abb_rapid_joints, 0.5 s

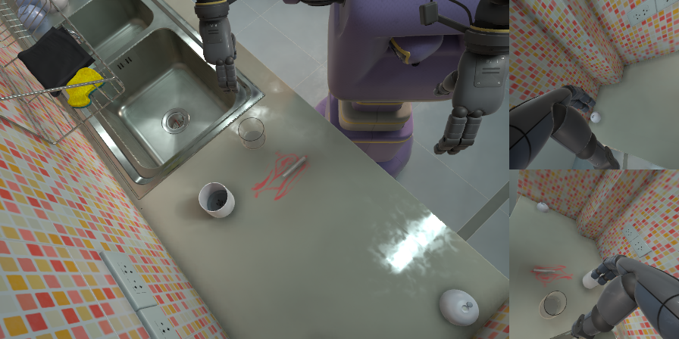R joints -49 74 102 131 98 -95 23, 313 -445 286, 0 0 -100, 100 5 0, 71, tips 17 -3 105, 26 83 107, 7 83 107. L joints 131 1 -83 81 86 -97 80, 471 -66 370, 0 0 -100, -100 0 0, 83, tips 17 11 104, 26 -92 107, 7 -92 107. Torso joints 298. Camera 725 -290 846, -31 -15 -94, -7 99 -13
T_ROB_R: MoveAbsJ [-48.9,73.8,102.5,131.0,98.3,-95.5,23.2], vmax, fine, tool0;
T_ROB_R: g_MoveTo 70.6;
T_ROB_R: Set_thumb [16.8,-2.9,105.4];
T_ROB_R: Set_index [26.3,83.3,106.8];
T_ROB_R: Set_middle [7.2,83.3,106.8];
T_ROB_L: MoveAbsJ [131.4,0.6,-82.8,81.5,85.7,-96.6,80.4], vmax, fine, tool0;
T_ROB_L: g_MoveTo 82.6;
T_ROB_L: Set_thumb [16.8,10.8,104.2];
T_ROB_L: Set_index [26.3,-91.8,106.5];
T_ROB_L: Set_middle [7.2,-91.8,106.6];
Set_torso [298.4];

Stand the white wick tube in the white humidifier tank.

T_ROB_R: MoveAbsJ [-47.3,75.7,77.9,133.7,92.4,-74.7,10.4], vmax, fine, tool0;
T_ROB_R: g_MoveTo 29.7;
T_ROB_R: Set_thumb [16.8,19.3,105.6];
T_ROB_R: Set_index [26.3,61.9,106.8];
T_ROB_R: Set_middle [7.2,61.9,106.8];
T_ROB_L: MoveAbsJ [131.5,0.6,-82.8,81.4,85.7,-96.7,80.4], vmax, fine, tool0;
